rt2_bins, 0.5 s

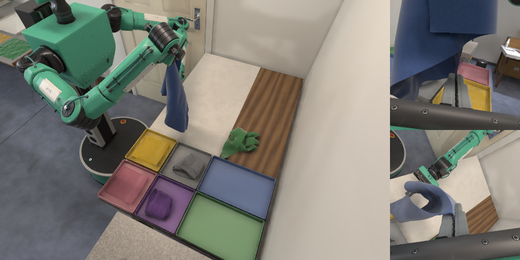R 623 -9 483, -19 65 -74, 21 76 62, 2. L 558 -7 186, 32 -95 -6, -95 -32 0, 2. Base. Camera 1017 -684 1013, -26 56 -79, 91 42 0

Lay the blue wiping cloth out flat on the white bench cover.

0 123 126 125 129 127 107 255 127 143 132 144 132 123 254 128 128 128
